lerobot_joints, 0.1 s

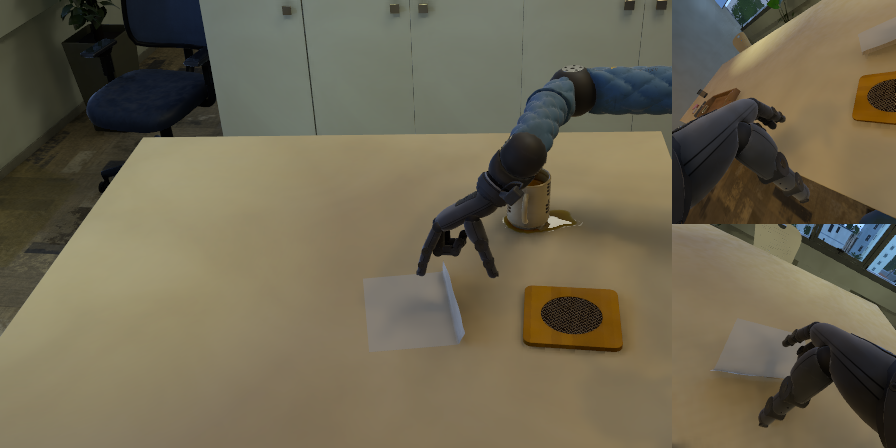R joints 81 65 -75 97 -129 79 -89, 589 -442 72, 18 18 -97, 60 -80 -4, 71, tips 17 -13 122, 29 105 124, 6 44 75, -13 40 67. L joints 90 5 -69 110 54 -116 89, 430 -42 173, 0 0 -100, -100 0 0, 96, tips 17 13 122, 29 -106 124, 6 -107 125, -18 -107 121. Torso joints 405. Camera 1383 420 926, -46 -70 -54, -80 59 -9
{"right_j1.pos": 80.9, "right_j2.pos": 64.6, "right_j3.pos": -74.5, "right_j4.pos": 96.7, "right_j5.pos": -129.2, "right_j6.pos": 78.9, "right_j7.pos": -88.7, "right_grip.pos": 74, "right_thumb_x.pos": 16.8, "right_thumb_y.pos": -12.9, "right_thumb_z.pos": 121.9, "right_index_x.pos": 29.0, "right_index_y.pos": 104.9, "right_index_z.pos": 123.5, "right_middle_x.pos": 5.6, "right_middle_y.pos": 44.1, "right_middle_z.pos": 75.0, "right_ring_x.pos": -13.1, "right_ring_y.pos": 40.3, "right_ring_z.pos": 66.8, "left_j1.pos": 90.5, "left_j2.pos": 5.0, "left_j3.pos": -68.9, "left_j4.pos": 110.4, "left_j5.pos": 54.3, "left_j6.pos": -115.6, "left_j7.pos": 89.2, "left_grip.pos": 100, "left_thumb_x.pos": 16.8, "left_thumb_y.pos": 12.6, "left_thumb_z.pos": 122.0, "left_index_x.pos": 29.1, "left_index_y.pos": -105.9, "left_index_z.pos": 123.5, "left_middle_x.pos": 5.6, "left_middle_y.pos": -106.9, "left_middle_z.pos": 124.6, "left_ring_x.pos": -18.0, "left_ring_y.pos": -107.0, "left_ring_z.pos": 121.0, "t1.pos": 405.0}

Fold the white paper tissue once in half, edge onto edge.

{"right_j1.pos": 82.0, "right_j2.pos": 64.2, "right_j3.pos": -76.4, "right_j4.pos": 96.7, "right_j5.pos": -130.3, "right_j6.pos": 78.7, "right_j7.pos": -86.7, "right_grip.pos": 74, "right_thumb_x.pos": 16.8, "right_thumb_y.pos": -12.6, "right_thumb_z.pos": 122.0, "right_index_x.pos": 29.1, "right_index_y.pos": 104.9, "right_index_z.pos": 123.5, "right_middle_x.pos": 5.6, "right_middle_y.pos": 44.1, "right_middle_z.pos": 74.9, "right_ring_x.pos": -13.0, "right_ring_y.pos": 40.3, "right_ring_z.pos": 66.7, "left_j1.pos": 90.6, "left_j2.pos": 5.0, "left_j3.pos": -68.8, "left_j4.pos": 110.3, "left_j5.pos": 54.4, "left_j6.pos": -115.7, "left_j7.pos": 89.2, "left_grip.pos": 100, "left_thumb_x.pos": 16.8, "left_thumb_y.pos": 12.6, "left_thumb_z.pos": 122.0, "left_index_x.pos": 29.1, "left_index_y.pos": -105.9, "left_index_z.pos": 123.5, "left_middle_x.pos": 5.6, "left_middle_y.pos": -106.9, "left_middle_z.pos": 124.6, "left_ring_x.pos": -18.0, "left_ring_y.pos": -107.0, "left_ring_z.pos": 121.0, "t1.pos": 404.4}
